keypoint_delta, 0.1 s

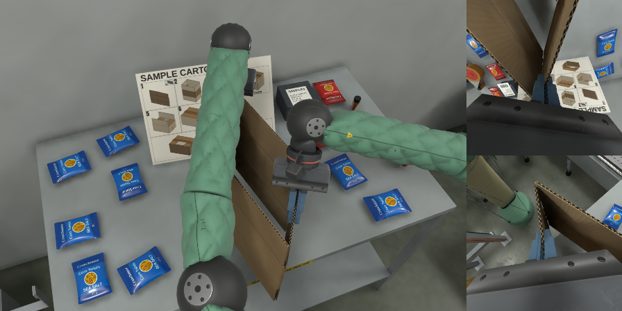R 140 776 426, -8 83 -55, -99 1 17, 4. L 7 766 741, 2 99 11, -98 0 17, 3. Base. Camera 1110, 1 80 60, 100 -2 0

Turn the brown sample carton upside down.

R501503503480499500490499503 L510505507509500502499499500 B500500500
